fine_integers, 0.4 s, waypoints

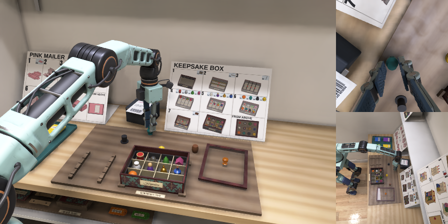R 716 11 57, 0 0 -100, -57 -82 0, 27. Base. Camera -121 -385 626, 82 31 -48, 36 -93 2
71585,1066,5744,29987,-9365,-58,2749,0,0,0

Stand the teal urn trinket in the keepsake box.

71594,998,5799,29992,-9370,-28,1249,0,-5,-1
